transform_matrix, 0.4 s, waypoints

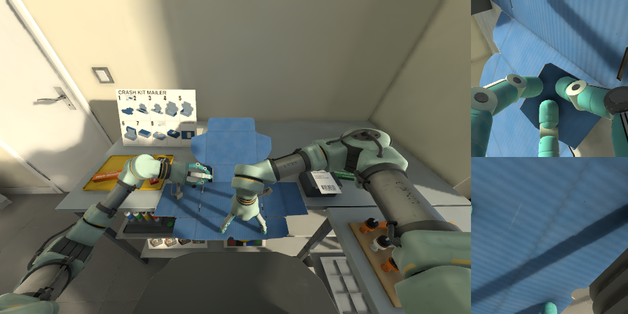R 380 -27 862, 6 3 -100, -100 1 -6, 142, tips 0 -79 149, 71 42 146, -71 41 147. L 536 118 913, 28 -82 -51, -40 38 -83, 15, tips 0 15 147, 14 -8 147, -13 -8 146. Base. Head 0 42. Camera 106 1 1410, 74 0 -67, 0 -100 0
right matrix: -0.004 -0.998 0.057 0.380 -1.000 0.005 0.027 -0.027 -0.028 -0.057 -0.998 0.862; gripper: 0.142; thumb: 0.000 -0.079 0.149; index: 0.071 0.042 0.146; middle: -0.071 0.041 0.147
left matrix: -0.872 -0.403 0.278 0.536 -0.436 0.381 -0.815 0.118 0.222 -0.832 -0.508 0.913; gripper: 0.015; thumb: 0.000 0.015 0.147; index: 0.014 -0.008 0.147; middle: -0.013 -0.008 0.146
base: 0.000 0.000 0.000
head: -0.001 0.733

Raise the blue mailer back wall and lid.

right matrix: -0.001 -1.000 0.030 0.380 -1.000 0.002 0.030 -0.026 -0.030 -0.030 -0.999 0.861; gripper: 0.130; thumb: 0.000 -0.073 0.149; index: 0.069 0.041 0.148
left index: 0.014 -0.007 0.147; middle: -0.014 -0.009 0.147
head: 0.003 0.723
